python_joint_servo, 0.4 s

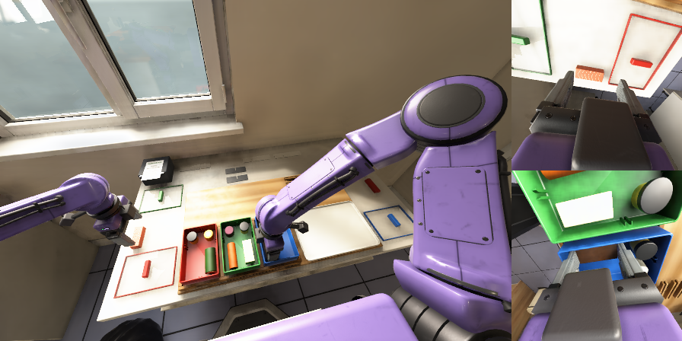R joints 132 20 39 134 -64 -48 12, 321 -102 51, 0 0 -100, 100 0 0, 71. L joints 138 65 30 116 -55 -82 -27, 445 327 100, 0 0 -100, -100 0 0, 81. Torso joints 720. Base. Camera 128 -16 636, 67 -14 -73, -21 -98 0
right.servo_j([2.312, 0.354, 0.680, 2.347, -1.121, -0.844, 0.218])
right.gripper.move(0.071)
left.servo_j([2.409, 1.129, 0.532, 2.020, -0.964, -1.436, -0.480])
left.gripper.move(0.081)
torso.move(0.720)
base.move(0.000, 0.000, 0.000)

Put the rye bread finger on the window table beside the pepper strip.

right.servo_j([2.388, 0.415, 0.719, 2.372, -0.995, -0.922, 0.163])
right.gripper.move(0.067)
left.servo_j([2.409, 1.035, 0.576, 2.186, -0.976, -1.379, -0.275])
